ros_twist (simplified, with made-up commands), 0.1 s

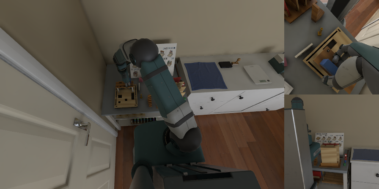R 561 257 915, 54 0 -84, -84 -8 -54, 26, tips 15 32 124, 23 72 100, 5 74 105. Base. Head -3 61. Camera 5 169 1651, 48 -3 -88, -6 -100 0

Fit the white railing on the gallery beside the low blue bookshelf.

twist: {linear: {x: -0.020, y: -0.003, z: 0.009}, angular: {x: 0.00, y: 0.00, z: 0.00}}
gripper: {position: 0.026}
thumb: {thumb_x: 0.000, thumb_y: 0.000, thumb_z: 0.000}
index: {index_x: 0.000, index_y: 0.000, index_z: 0.000}
middle: {middle_x: 0.000, middle_y: 0.000, middle_z: 0.000}
cmd_vel: {linear: {x: 0.000, y: 0.000}, angular: {z: 0.00}}
head: {pan: 0.00, tilt: 0.00}
